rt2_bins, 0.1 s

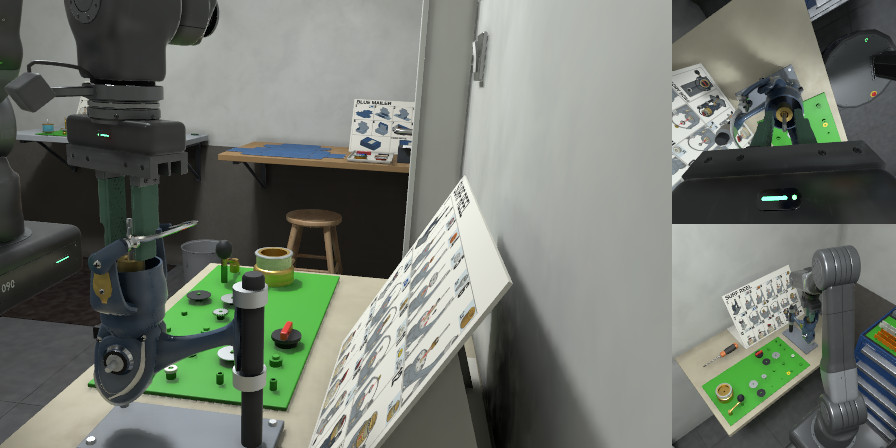R 476 -273 209, 0 0 -100, -94 35 0, 29. Base. Camera 747 -768 373, -13 96 -25, 99 15 5

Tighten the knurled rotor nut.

0 128 128 128 128 128 171 188 128 128 128
